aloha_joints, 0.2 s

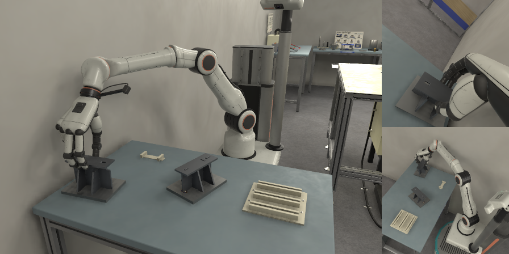R joints 37 30 64 7 70 -68, 691 -346 113, -1 0 -100, 100 7 -1, 48, tips 21 33 177, 33 102 178, 9 102 178, -14 61 79, -31 59 72. Torso joints 290. Base. Camera 1343 280 547, -86 -36 -37, -38 93 -2
[0.642, 0.530, 1.111, 0.129, 1.218, -1.193, 0.35, 0.021, 0.033, 0.177, 0.033, 0.102, 0.178, 0.009, 0.102, 0.178, -0.014, 0.061, 0.079, -0.031, 0.059, 0.072, 0.290, 0.000, 0.000, 0.000]

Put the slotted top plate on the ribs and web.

[0.646, 0.519, 1.143, 0.153, 1.195, -1.202, 0.24, 0.023, 0.061, 0.170, 0.032, 0.088, 0.175, 0.008, 0.089, 0.174, -0.015, 0.061, 0.079, -0.030, 0.059, 0.072, 0.291, 0.000, 0.000, 0.000]
